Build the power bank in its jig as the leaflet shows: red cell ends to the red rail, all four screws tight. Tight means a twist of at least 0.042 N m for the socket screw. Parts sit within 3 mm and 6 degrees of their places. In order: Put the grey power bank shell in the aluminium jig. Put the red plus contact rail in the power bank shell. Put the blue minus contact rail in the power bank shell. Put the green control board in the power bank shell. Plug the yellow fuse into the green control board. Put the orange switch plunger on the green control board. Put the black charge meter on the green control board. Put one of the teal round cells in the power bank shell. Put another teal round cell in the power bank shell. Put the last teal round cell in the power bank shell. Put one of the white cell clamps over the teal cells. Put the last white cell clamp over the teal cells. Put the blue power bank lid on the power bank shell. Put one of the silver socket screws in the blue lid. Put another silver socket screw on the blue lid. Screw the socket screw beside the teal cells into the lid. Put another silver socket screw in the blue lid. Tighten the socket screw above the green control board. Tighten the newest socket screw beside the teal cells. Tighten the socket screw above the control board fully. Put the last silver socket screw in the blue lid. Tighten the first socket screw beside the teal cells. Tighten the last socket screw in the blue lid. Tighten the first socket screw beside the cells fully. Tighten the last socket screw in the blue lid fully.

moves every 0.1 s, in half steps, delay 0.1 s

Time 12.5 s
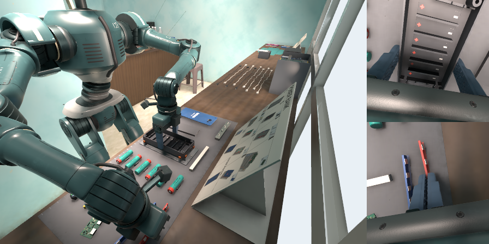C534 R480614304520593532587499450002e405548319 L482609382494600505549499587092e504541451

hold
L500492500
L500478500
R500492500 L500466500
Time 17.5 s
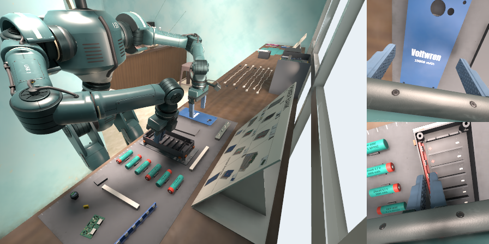C534 R475606373473594519553498585009e423548329 L516608434505600495448498415100e509542510

hold
R499498498
R495498494500500500505
R494498489
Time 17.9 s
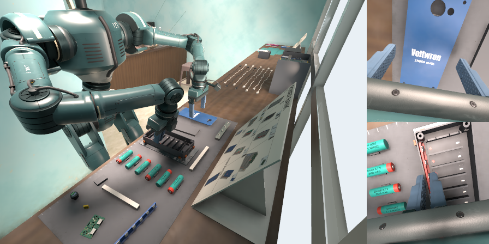C534 R475606372473594519553498585009e422548329 L516608434505600495448498415100e509542510

R497500492
R498500497500500500497
hold
hold
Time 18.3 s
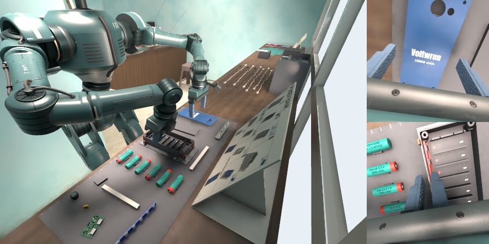C534 R474606371473594519553498585011e422547328 L516608434505600495448498415100e509542510

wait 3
R500508500
R502514499
R500514500
R500508500
